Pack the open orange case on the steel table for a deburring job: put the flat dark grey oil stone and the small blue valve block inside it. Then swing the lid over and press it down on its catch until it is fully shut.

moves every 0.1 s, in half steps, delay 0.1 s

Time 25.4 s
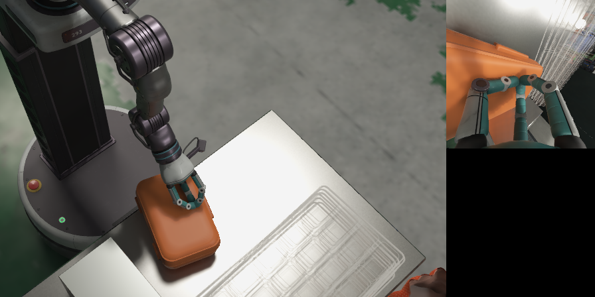C561 R501833394542575449526436428000t500491615i504502620m497502619e477733424

R494438502496500498500t500502500i482490485m516491486
R492428506495500496500t500497503i493496494m505497495
R490434507495500496500t500482507i515509502m483510503
R492446506496500495500t500474507i524514504m474515504
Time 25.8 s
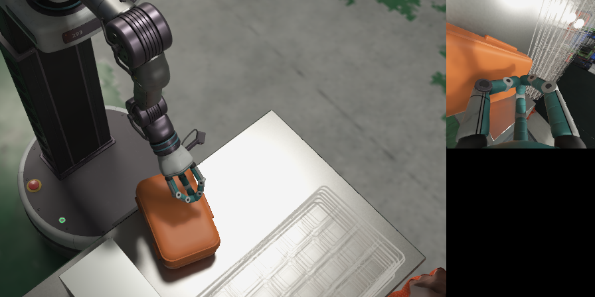C561 R500822394543573447525434429000t500492616i504503620m497502620e476723424

R492454506496500495500t500484504i519511504m480511504
R492458506495500496500t500486502i517510502m483510502
R492460506t500494500m491505500
R494460505498500497500t500488500i512507500m489507500
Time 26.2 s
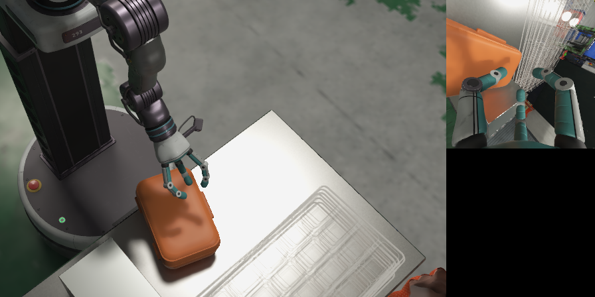C561 R499812395545571445524431431046t500469623i525514623m475515623e475714426

R494466505496500495500
R494472505t500482500i516509500m484509500
R494482502t500474500i523513500m477513500
R497492500499500498500t500478500i521512499m478513499
